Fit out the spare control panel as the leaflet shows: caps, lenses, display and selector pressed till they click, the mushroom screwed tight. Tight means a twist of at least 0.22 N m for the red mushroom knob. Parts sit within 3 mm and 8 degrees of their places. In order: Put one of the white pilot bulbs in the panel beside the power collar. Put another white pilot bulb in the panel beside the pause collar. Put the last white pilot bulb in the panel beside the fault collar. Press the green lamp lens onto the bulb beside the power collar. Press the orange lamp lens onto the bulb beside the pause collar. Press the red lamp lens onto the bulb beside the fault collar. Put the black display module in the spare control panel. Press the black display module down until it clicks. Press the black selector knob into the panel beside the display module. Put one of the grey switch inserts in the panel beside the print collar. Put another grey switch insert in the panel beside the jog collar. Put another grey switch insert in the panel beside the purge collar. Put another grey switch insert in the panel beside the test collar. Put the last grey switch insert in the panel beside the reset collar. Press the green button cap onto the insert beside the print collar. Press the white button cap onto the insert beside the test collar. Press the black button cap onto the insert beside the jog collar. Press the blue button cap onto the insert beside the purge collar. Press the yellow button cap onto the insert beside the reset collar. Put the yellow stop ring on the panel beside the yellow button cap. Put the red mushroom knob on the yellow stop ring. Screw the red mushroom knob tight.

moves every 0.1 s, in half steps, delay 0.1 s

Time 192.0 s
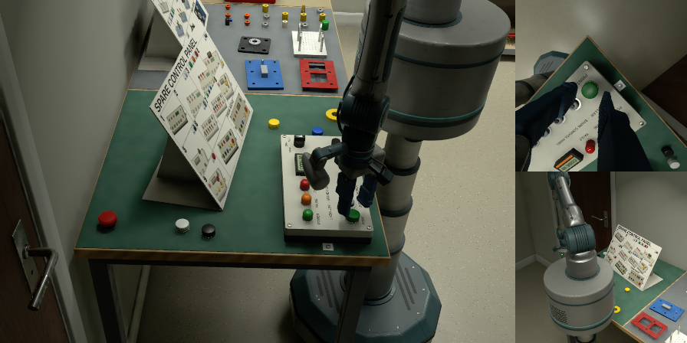C540 R549707468500600499413499451039e561550490

R399476503
R388492502502500499500
R385498501
R387504500
R388510502
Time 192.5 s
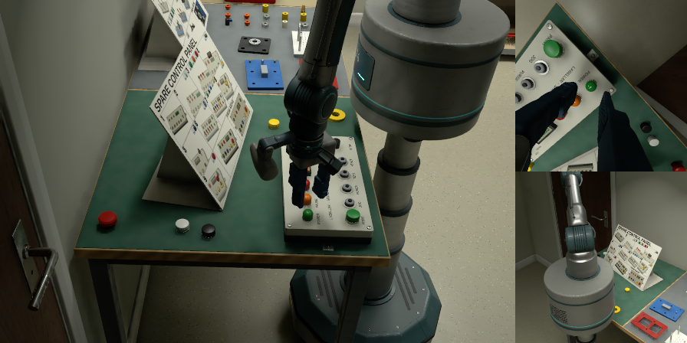C540 R521704468501600500413501451039e546552499

R387516500
R387518499
R389520500
R389520500
R388516502
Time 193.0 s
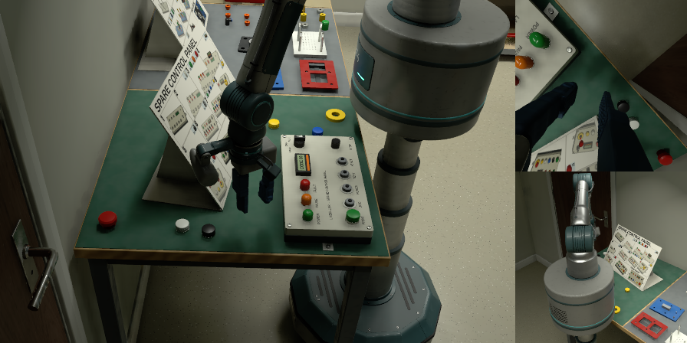C540 R496709468501600500413501451039e535563503

R388514502
R388512502
R390512504
R409514504
R435516505
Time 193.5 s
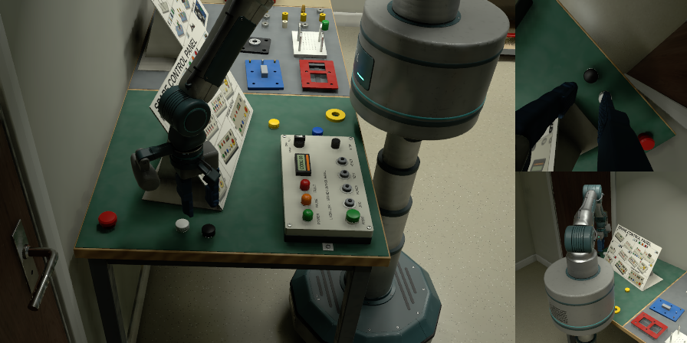C540 R465714469501600500413501451039e522584510

R467516502
R487514500
hold
hold
hold
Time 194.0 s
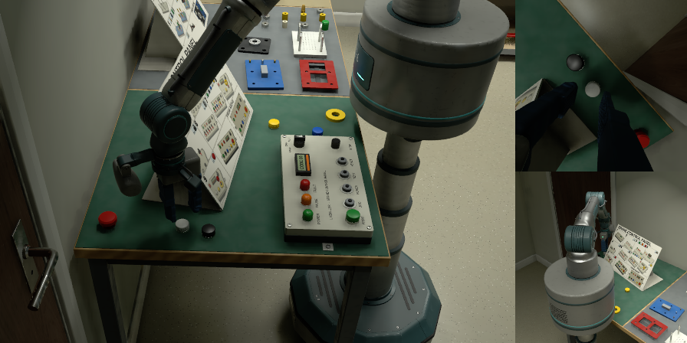C540 R461717469500600500413500451039e521591511

R503498503
hold
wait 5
R501512502
R500526500
R502538501
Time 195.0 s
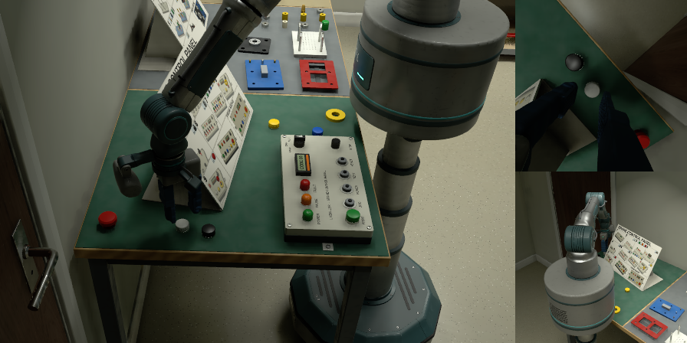C540 R460720469500600500413500451039e521594511

R502532501
R505528503
R505518503
R505510503
R503502503
